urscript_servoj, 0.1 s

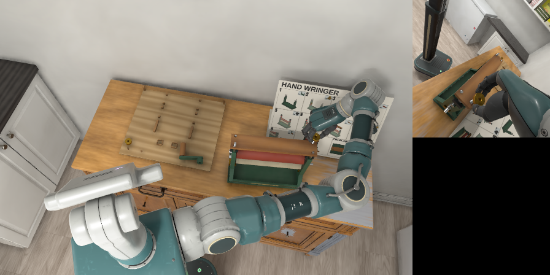R joints -18 78 28 57 108 -109 -113, 301 -612 283, 0 0 -100, 15 99 0, 22, tips 15 28 125, 24 65 126, 6 65 125, -10 43 56, -22 42 51. Torso joints 882. Base. Camera -107 -113 1256, 47 -13 -88, -30 -95 -2
servoj([-0.3063, 1.3564, 0.4967, 1.0032, 1.8830, -1.8983, -1.9644])
rq_move(197)
set_thumb([0.015, 0.028, 0.125])
set_index([0.024, 0.065, 0.126])
set_middle([0.006, 0.065, 0.125])
set_ring([-0.010, 0.043, 0.056])
set_little([-0.022, 0.042, 0.051])
set_torso([0.882])
set_base([0.000, 0.000, 0.0000])

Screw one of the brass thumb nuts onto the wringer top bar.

servoj([-0.3174, 1.3480, 0.5188, 1.0152, 1.8745, -1.9024, -1.9565])
rq_move(237)
set_thumb([0.017, 0.046, 0.120])
set_index([0.022, 0.055, 0.123])
set_middle([0.006, 0.057, 0.122])
set_little([-0.021, 0.041, 0.051])
set_base([0.000, 0.000, -0.0002])
